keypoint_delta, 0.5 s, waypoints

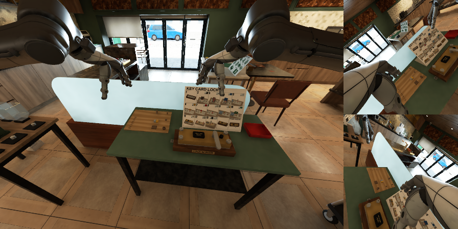R 151 196 431, 0 100 0, -47 0 88, 104, tips 9 -10 133, 25 112 135, 6 113 135, -11 113 131. L -208 197 411, 0 100 0, -37 0 -93, 104, tips 9 10 133, 25 -112 135, 6 -113 135, -11 -113 131. Base. Camera 608, 0 62 79, 100 0 0

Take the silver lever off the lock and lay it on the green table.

R503501500500499501500499501t500500500i500500500m500500500r500500500 L503500500t500500500i500500500m500500500 B490418439
